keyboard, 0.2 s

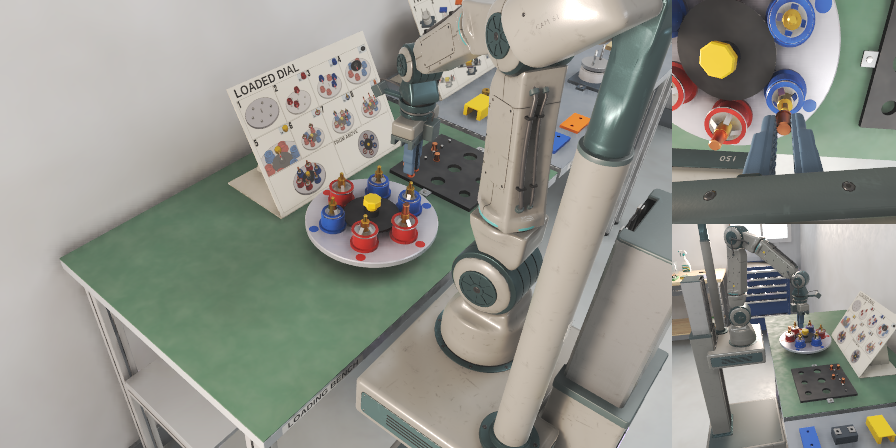R 155 720 1038, 0 100 -1, 55 0 84, 12. Base. Camera 885, 0 64 76, 100 0 0

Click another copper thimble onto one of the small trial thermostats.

> d1 f4 x12
